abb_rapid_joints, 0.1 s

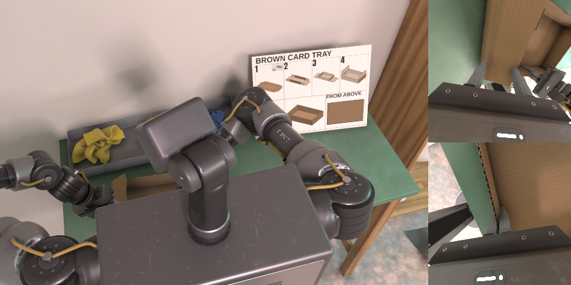R joints 75 -3 -121 104 -48 -26 -75, 335 47 21, 2 25 -97, 100 -8 0, 2. L joints 85 49 -118 118 -41 -5 -33, 402 220 104, -3 -41 -91, -7 -91 41, 54. Torso joints 877. Base. Camera -244 54 1203, 59 -14 -79, -25 -97 -2
T_ROB_R: MoveAbsJ [75.0,-2.9,-121.4,104.1,-48.2,-26.3,-75.4], vmax, fine, tool0;
T_ROB_R: g_MoveTo 2.2;
T_ROB_L: MoveAbsJ [84.6,49.4,-118.0,118.4,-41.4,-5.1,-33.1], vmax, fine, tool0;
T_ROB_L: g_MoveTo 54.3;
Set_torso [877.2];
Set_base [0.0,0.0,0.0];

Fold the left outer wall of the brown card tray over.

T_ROB_R: MoveAbsJ [74.7,-2.7,-121.5,103.7,-47.4,-26.2,-76.4], vmax, fine, tool0;
T_ROB_R: g_MoveTo 0.0;
T_ROB_L: MoveAbsJ [83.5,47.9,-118.2,117.2,-41.5,-6.2,-33.1], vmax, fine, tool0;
T_ROB_L: g_MoveTo 60.3;
